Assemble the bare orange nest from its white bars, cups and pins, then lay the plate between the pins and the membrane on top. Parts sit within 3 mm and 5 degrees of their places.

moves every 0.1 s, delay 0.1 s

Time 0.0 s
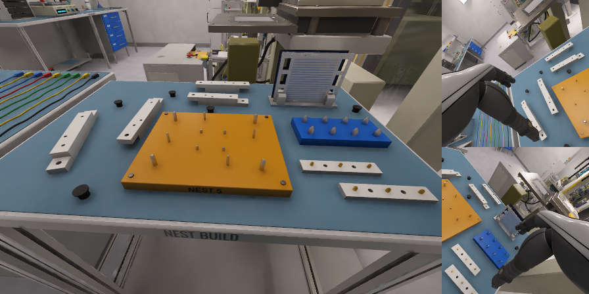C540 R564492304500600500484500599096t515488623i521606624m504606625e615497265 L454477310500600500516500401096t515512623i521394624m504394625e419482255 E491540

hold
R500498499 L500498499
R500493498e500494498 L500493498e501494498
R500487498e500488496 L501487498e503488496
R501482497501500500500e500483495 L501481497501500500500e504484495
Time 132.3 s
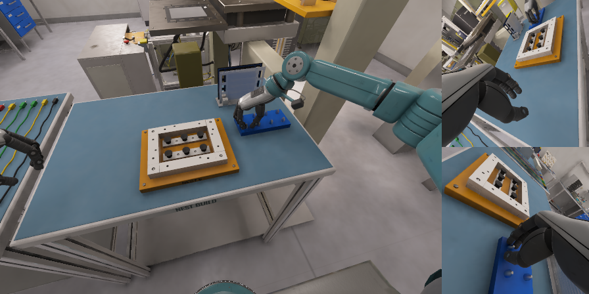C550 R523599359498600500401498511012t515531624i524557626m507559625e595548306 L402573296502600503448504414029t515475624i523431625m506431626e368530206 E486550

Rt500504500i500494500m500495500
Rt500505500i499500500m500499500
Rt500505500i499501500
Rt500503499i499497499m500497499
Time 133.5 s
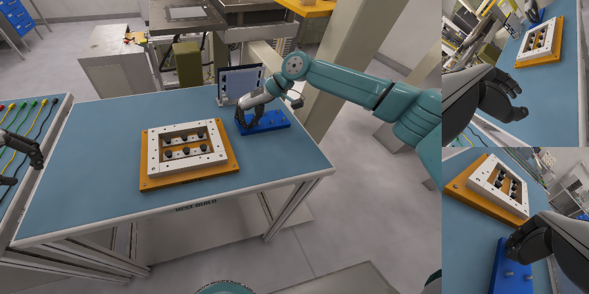C550 R523598359498600500401498511003t515535624i524552626m506554625e595548306 L402573296502600503448504414029t515475624i523431625m506431626e368530206 E486550

R500489500
R500486500
R500487501
hold
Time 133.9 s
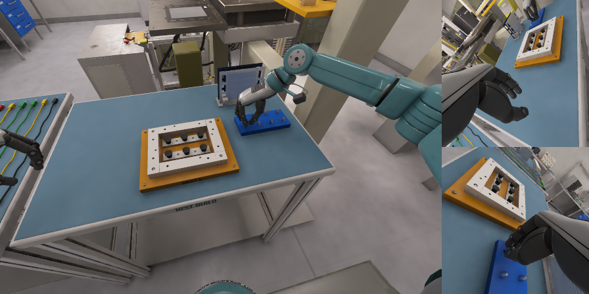C550 R523593359498600500401498511003t515535624i524552626m506554625e595546306 L402573296502600503448504414029t515475624i523431625m506431626e368530206 E486550

hold
hold
hold
R488491498499502499500
R474482496498505498500e487487510
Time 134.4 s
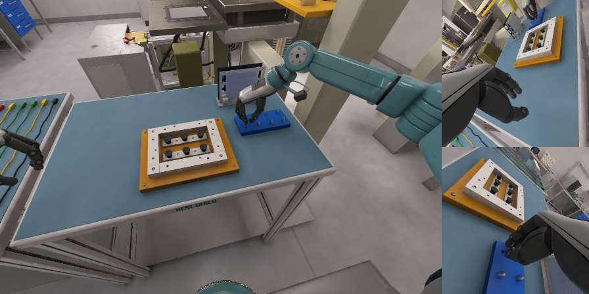C550 R521592359498600500401498512003t515535624i524552626m506554625e594545307 L402573296502600503448504414029t515475624i523431625m506431626e368530206 E486550

R457480495497507498500
R445484495497508498500
R437488493497509498500 L500500500
R435491492497509498500t500508498i499496499e452489513
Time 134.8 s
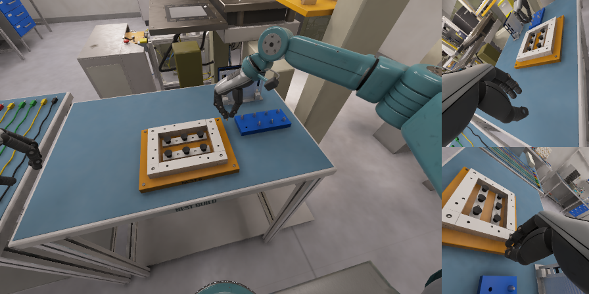C550 R503584356501600496402502521003t515535624i524552626m506554625e585541311 L402572296502600503448504414029t515475624i523431625m506431626e368530206 E486550

R434494492497508499500e448489510
R435496492498508499500
R435500492497509499500
R438503492497509499500
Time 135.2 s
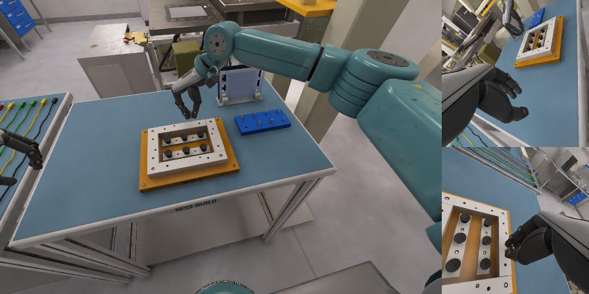C550 R471582352503599490407506535003t515535625i524552626m506554626e556536316 L402572296502600503448504414029t515475624i523431625m506431626e368530206 E486550

R453510494498507500500
R470515496499506500500
R487512498
R496505499
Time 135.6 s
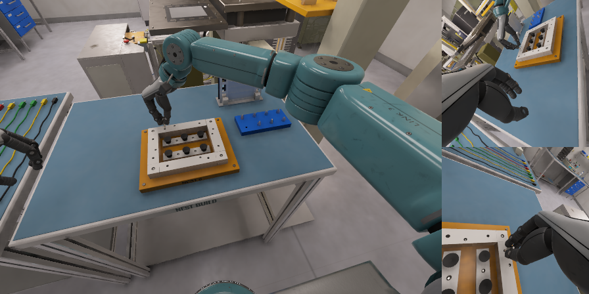C550 R457587350503599487410508543003t515535625i524552626m506555626e541538314 L402572296502600503448504414029t515475624i523431625m506431626e368530206 E486550

hold
hold
hold
hold
R501500500506500499500
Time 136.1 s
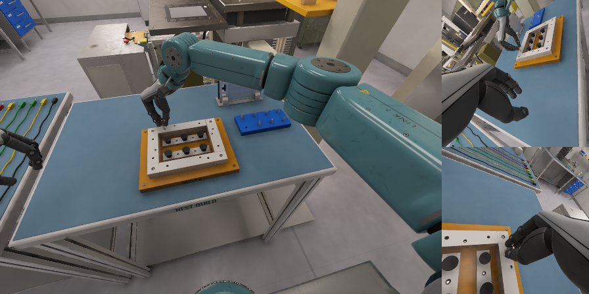C550 R457587350503599487410508543003t515535625i524552626m506555626e541538314 L402572296502600503448504414029t515475624i523431625m506431626e368530206 E486550

R501500499510500498500e508491502
R500500499508500499500
hold
R500500500
